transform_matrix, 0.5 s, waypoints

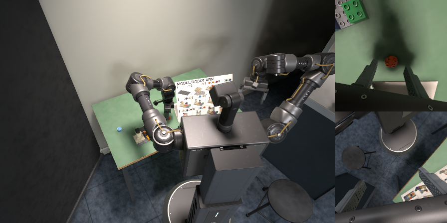R 266 -216 1170, -21 6 -98, 30 95 0, 110. L 525 193 793, 0 0 -100, 99 -12 0, 54. Base. Camera -503 311 2022, 65 -8 -76, -10 -99 1
right matrix: -0.932 0.298 -0.208 0.266 0.291 0.954 0.064 -0.216 0.217 -0.001 -0.976 1.170; gripper: 0.110
left matrix: 0.119 0.993 0.001 0.525 0.993 -0.119 0.000 0.193 0.001 0.001 -1.000 0.793; gripper: 0.054
base: 0.000 0.000 0.000

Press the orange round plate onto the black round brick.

right matrix: -0.934 0.290 -0.208 0.266 0.283 0.957 0.064 -0.217 0.218 0.001 -0.976 1.169
left matrix: 0.119 0.992 -0.031 0.527 0.971 -0.123 -0.204 0.190 -0.206 -0.005 -0.979 0.783; gripper: 0.050
base: 0.000 0.000 -0.001
